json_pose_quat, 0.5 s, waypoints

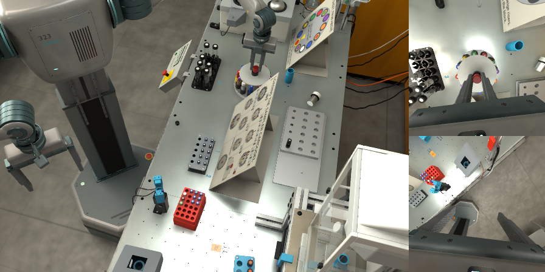R 493 -170 1305, 0 0 -100, 0 -100 0, 128. L 170 691 1021, -2 -1 -100, 67 74 -2, 24. Base. Camera 1128 -26 2254, -50 24 -83, 44 90 0
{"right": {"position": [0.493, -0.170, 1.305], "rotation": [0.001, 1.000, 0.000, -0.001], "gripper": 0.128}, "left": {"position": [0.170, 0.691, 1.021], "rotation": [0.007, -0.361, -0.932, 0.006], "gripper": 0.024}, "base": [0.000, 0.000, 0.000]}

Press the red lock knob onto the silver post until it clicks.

{"right": {"position": [0.493, -0.170, 1.304]}, "left": {"position": [0.170, 0.692, 1.021], "rotation": [0.004, -0.361, -0.932, 0.004], "gripper": 0.050}}
